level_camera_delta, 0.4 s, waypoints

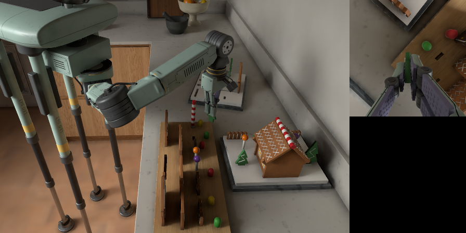R 134 569 828, -1 100 0, -75 0 -67, 7. Base. Camera 682, 0 59 81, 100 0 0

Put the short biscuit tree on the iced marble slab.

R549501541500435499498 B500500500
